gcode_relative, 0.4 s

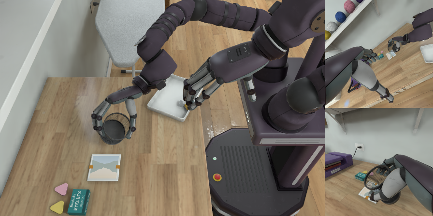R 661 329 119, 18 67 -72, 94 11 34, 63, tips 15 3 140, 21 80 140, 4 83 140, -13 86 136, -27 84 120. L 393 412 360, 0 0 -100, -100 0 0, 114, tips 15 24 137, 21 -109 141, 4 -109 141, -13 -110 136, -28 -111 118. Camera 521 845 811, 0 -66 -75, -100 0 0

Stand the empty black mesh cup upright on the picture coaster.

T1 G91 G1 X22.2 Y36.0 Z-11.3 A12.6 B10.0 C-1.8 S48.5
T1 M100 (thumb) -1.2 0.4 0.0
T1 M100 (little) -1.1 -0.4 0.4
